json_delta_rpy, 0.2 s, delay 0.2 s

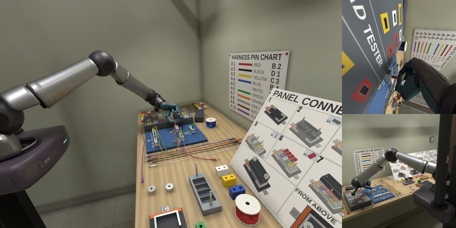R 612 272 57, 1 -79 -62, 100 0 1, 0, tips 17 40 105, 19 51 107, 7 44 67, -10 40 59, -21 40 54. Base. Camera 482 -495 405, 13 93 -35, 98 -18 -12

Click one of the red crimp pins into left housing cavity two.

{"arm": {"position": {"x": 1.0, "y": 0.8, "z": 0.0}, "thumb": {"thumb_x": -0.9, "thumb_y": -2.9, "thumb_z": 3.2}, "index": {"index_x": -1.7, "index_y": 3.1, "index_z": 3.4}, "middle": {"middle_x": 0.0, "middle_y": 1.0, "middle_z": -0.4}}}
